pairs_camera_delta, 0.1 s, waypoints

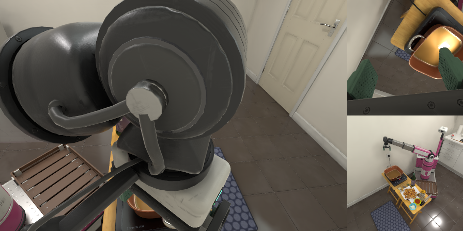R -11 113 220, -8 78 62, -81 -41 42, 94. Camera 654, 8 -78 -61

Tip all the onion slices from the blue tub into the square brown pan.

noop
